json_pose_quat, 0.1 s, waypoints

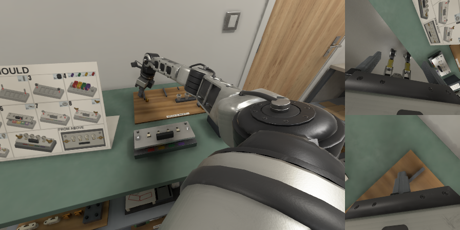R 616 -476 26, 41 15 -90, 35 -94 0, 0. L 434 41 305, 0 0 -100, 0 -100 0, 110. Base. Head -53 40. Camera 91 -68 407, 46 -62 -64, -80 -60 0
{"right": {"position": [0.616, -0.476, 0.026], "rotation": [0.038, -0.959, -0.174, -0.219], "gripper": 0.000}, "left": {"position": [0.434, 0.041, 0.305], "rotation": [0.000, 1.000, 0.001, 0.000], "gripper": 0.110}, "base": [0.000, 0.000, 0.000], "head": [-0.932, 0.694]}

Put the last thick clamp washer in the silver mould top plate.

{"right": {"position": [0.616, -0.473, 0.024]}, "left": {"position": [0.435, 0.041, 0.304]}, "base": [0.000, 0.000, 0.001], "head": [-0.927, 0.692]}
